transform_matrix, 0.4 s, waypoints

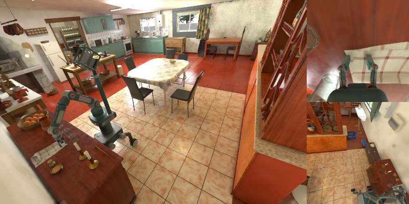R 538 175 12, 3 0 -100, 100 -1 3, 38. Base. Camera 614 1484 1000, -64 -53 -56, -58 81 -10
matrix: 0.011 0.999 0.035 0.538 1.000 -0.011 0.001 0.175 0.001 0.035 -0.999 0.012; gripper: 0.038
base: 0.000 0.000 0.000

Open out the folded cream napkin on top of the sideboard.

matrix: 0.011 0.999 0.035 0.543 1.000 -0.011 0.002 0.175 0.002 0.035 -0.999 0.010; gripper: 0.025
